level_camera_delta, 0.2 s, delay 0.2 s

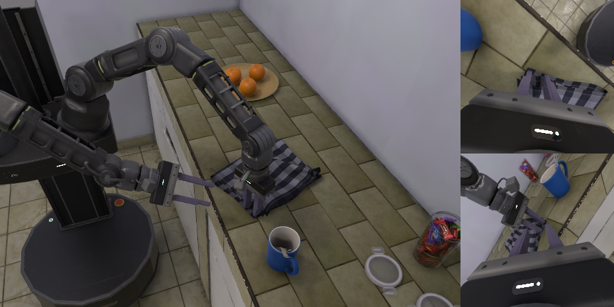R -45 773 638, 91 41 7, -19 56 -81, 40. L 83 863 666, 1 100 0, -69 0 72, 29. Camera 879, 2 70 72, 100 -2 0

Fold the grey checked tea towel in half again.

R500500500 L499504500500500500490
